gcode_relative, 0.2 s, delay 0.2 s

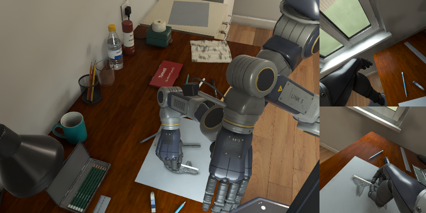R 365 -269 16, -19 19 -96, 69 72 0, 0, tips 17 37 107, 19 52 108, 7 45 64, -10 42 57, -21 41 52. L 422 -40 302, 2 -16 -99, -60 -79 11, 96, tips 15 12 123, 21 -106 124, 4 -106 125, -13 -107 122, -28 -104 102. Camera 665 220 845, -31 -65 -70, -90 43 0

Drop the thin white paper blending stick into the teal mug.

T1 G91 G1 X2.2 Y-2.3 Z8.1 A-1.6 B-1.6 C0.0 S0.0
